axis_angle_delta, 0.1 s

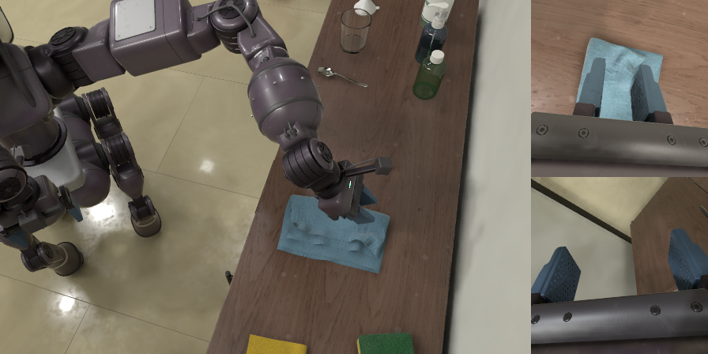R 587 75 956, 0 0 -100, 0 100 0, 94. L 828 615 908, 43 50 -75, 74 -67 -2, 30. Camera 1108 295 1691, -48 20 -85, 47 88 -5

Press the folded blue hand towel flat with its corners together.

right position: 0.0 0.0 0.0
left position: -1.2 -2.3 -2.6; rotation: -0.51 0.85 -0.15 6.7; gripper: 7.0
